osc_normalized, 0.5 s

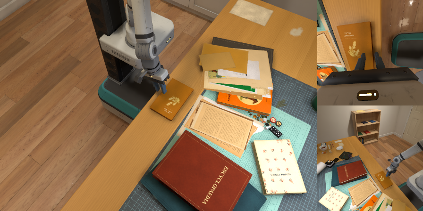R 356 -244 38, 31 0 -95, -95 0 -31, 28. Camera 679 -743 937, -28 41 -87, 83 56 0

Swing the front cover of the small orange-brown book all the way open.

[0.023, 0.022, -0.059, 0.001, 0.002, -0.014, 0.50]
